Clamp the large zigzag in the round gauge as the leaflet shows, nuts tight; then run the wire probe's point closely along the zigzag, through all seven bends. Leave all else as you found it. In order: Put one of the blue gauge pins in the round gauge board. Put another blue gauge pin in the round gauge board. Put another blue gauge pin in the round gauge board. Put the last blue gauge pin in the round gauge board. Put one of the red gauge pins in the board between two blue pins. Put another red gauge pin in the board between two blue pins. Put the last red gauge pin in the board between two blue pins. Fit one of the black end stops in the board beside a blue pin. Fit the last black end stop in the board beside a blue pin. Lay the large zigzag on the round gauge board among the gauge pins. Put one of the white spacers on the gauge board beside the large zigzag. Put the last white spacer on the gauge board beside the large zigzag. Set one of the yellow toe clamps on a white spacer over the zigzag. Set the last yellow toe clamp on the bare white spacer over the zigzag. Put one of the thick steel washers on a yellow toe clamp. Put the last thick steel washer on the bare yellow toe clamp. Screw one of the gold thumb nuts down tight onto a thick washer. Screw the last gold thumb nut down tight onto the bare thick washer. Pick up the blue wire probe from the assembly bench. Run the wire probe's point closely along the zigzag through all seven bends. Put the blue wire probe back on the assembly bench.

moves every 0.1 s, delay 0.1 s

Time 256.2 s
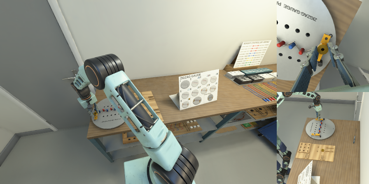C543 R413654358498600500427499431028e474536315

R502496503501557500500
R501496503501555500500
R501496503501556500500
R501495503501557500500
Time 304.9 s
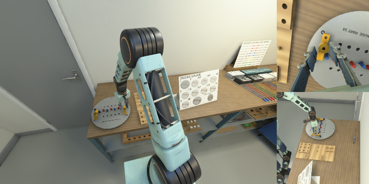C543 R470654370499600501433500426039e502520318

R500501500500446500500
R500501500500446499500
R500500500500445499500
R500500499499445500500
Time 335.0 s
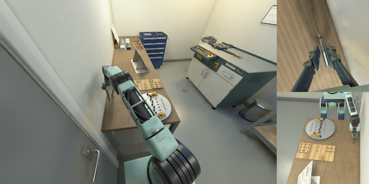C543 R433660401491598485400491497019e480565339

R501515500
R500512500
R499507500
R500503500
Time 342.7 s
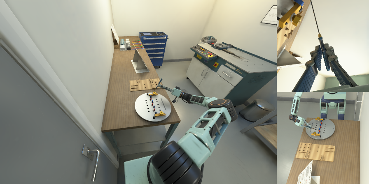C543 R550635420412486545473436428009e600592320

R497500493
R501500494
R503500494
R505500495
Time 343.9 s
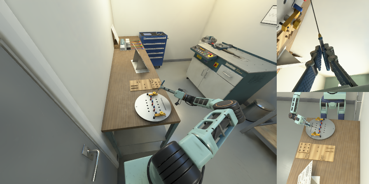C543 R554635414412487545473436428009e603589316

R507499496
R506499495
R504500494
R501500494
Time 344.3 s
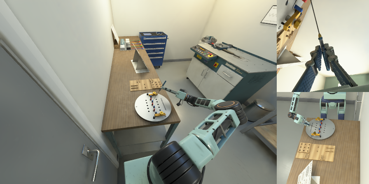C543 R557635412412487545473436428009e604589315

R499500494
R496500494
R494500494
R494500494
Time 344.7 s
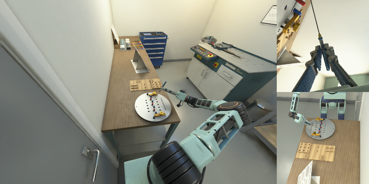C543 R556635409412487545473436428009e605588313

R495500495
R496500495
R496500495
R496500495
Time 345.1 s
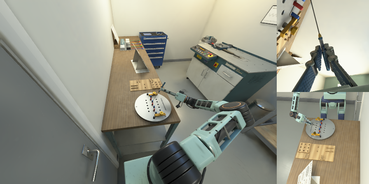C543 R554635407412487545473436428009e606586311

R495500495
R494500495
R494500494
R496500494
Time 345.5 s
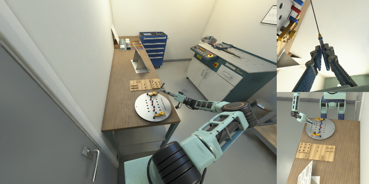C543 R551636405412487545473436428009e607585310

R497500494
R499499496
hold
R500500500
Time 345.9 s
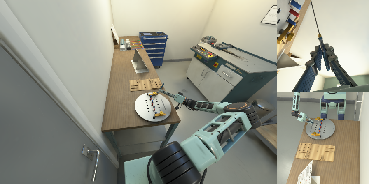C543 R551635403412487545473436428009e607584308

hold
hold
R501500497
R503500495
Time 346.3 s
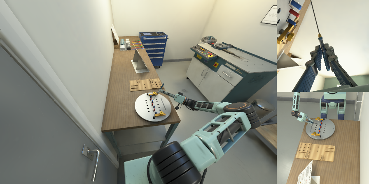C543 R551635403412487545473436428009e607584308

R506500494
R507500495
R507500496
R507500497
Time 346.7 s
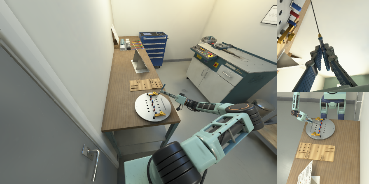C543 R553635400412487545473436428009e608584307

R506500497
R505500496
R506500496
R506500496
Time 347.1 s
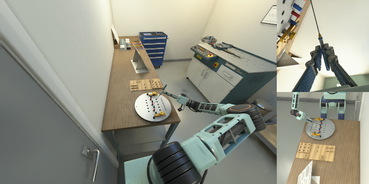C543 R556635399412487545473436428009e609583305

R506500496
R506500496
R506500495
R505500494
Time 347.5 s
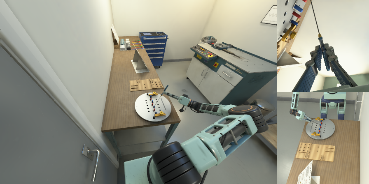C543 R558636397412487545473436428009e609583304

R502500494
R498500494
R495500494
R495500494
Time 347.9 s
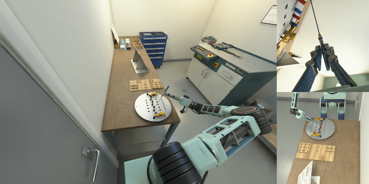C543 R558636394412487545473436428009e610582302

R495499494
R495499495
R495500495
R495500495
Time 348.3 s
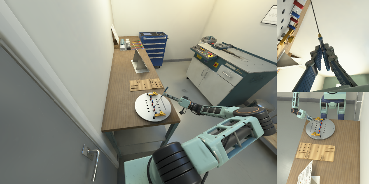C543 R556635392412487545473436428009e611581301

R495500495
R495500495
R495500495
R495500494
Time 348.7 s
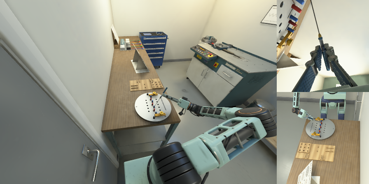C543 R554636389412487545473436428009e611580299

R496500494
R498500494
R500500494
R503500494
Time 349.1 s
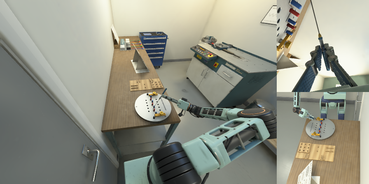C543 R553636387412487545473436428009e612579298

R505500494
R507500495
R507500496
R506500497
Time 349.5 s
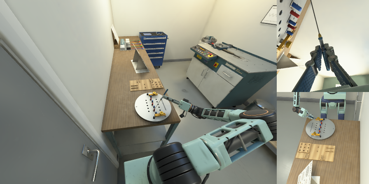C543 R555636384412487545473436428009e612579296

R506500496
R506500496
R506500497
R506500497
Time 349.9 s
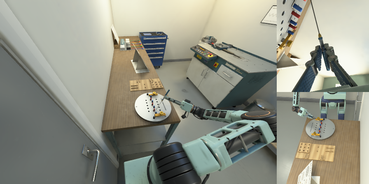C543 R558636383412487545473436428009e613579295

R506500496
R506500495
R506500495
R504500495
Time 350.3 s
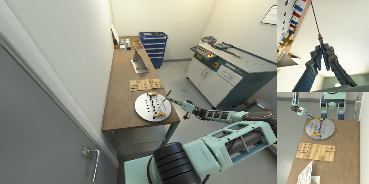C543 R561636381412487545473436428009e613579293

R501500494
R499500494
R499500496
hold
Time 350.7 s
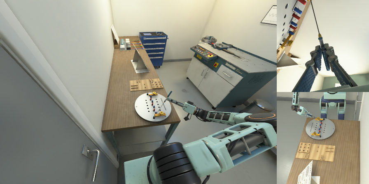C543 R561636379412487545472436428009e614578292

hold
R500490500
R499480500
R497473500
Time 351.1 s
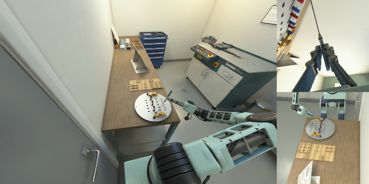C543 R561633378412487545473436428009e614577291

R495471501
R492480502498500498500
R487493503496500496500
R478501505494500493500
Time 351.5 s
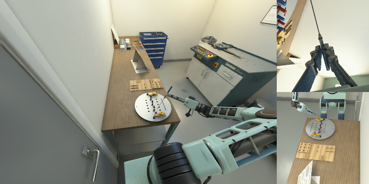C543 R558623379411490545471436429009e612566289

R468506507492500490500
R458510509489501487500
R451512510487501485500
R449512509486501484500
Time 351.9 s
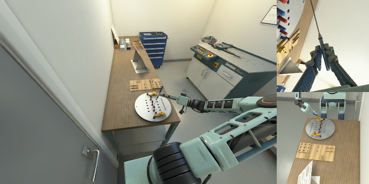C543 R542626382412511546460432439009e607554293

R448512509486501483500
R449512509486501483500
R450513510487502484500
R449512510487502484500
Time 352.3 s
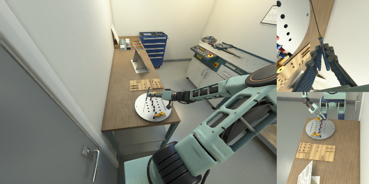C543 R516633387420544541440433456009e588535305

R449513509486501484500
R450513509486501484500
R451513510487501484500
R453512509488501485500e435485525
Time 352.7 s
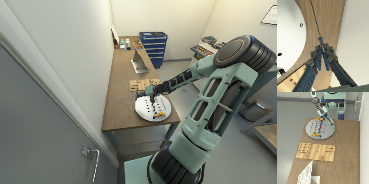C543 R493639391435570530424442470009e561524318

R455512508489502486500e437492521
R455513508489502486500e433497519
R455512508489502486500e432502516
R455513508488502486500e432509515
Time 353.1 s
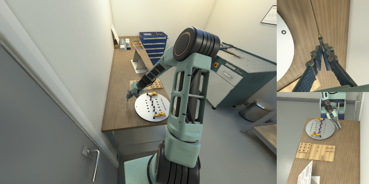C543 R475644394449584519414453479009e540522325

R454514508488502486500e431517514
R452515508488502485500e430526514
R450515509488501485500
R451515508488501485500
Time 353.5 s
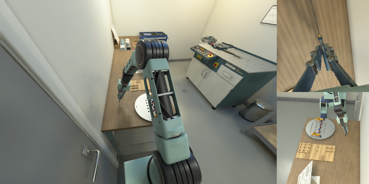C543 R455651397470595502405470489009e510530332

R456513508490502487500
R465510507492502490500
R477507504494501492500
R486508502496500495500
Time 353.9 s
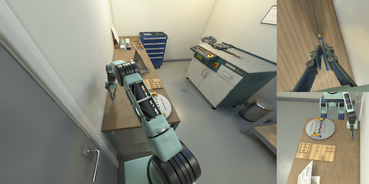C543 R438656400488598487401488494009e488552338

R489514502
R492520502
R496520501
R498515501
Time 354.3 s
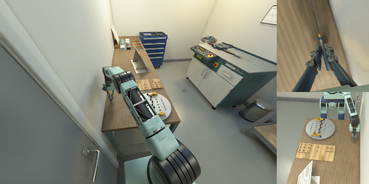C543 R434664401492598484401491495009e482567340

R499508500
R500503500500500500511
hold
hold
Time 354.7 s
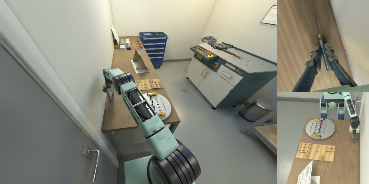C543 R434666401492598484401491495019e482568341

hold
hold
hold
R500493500
R501484500
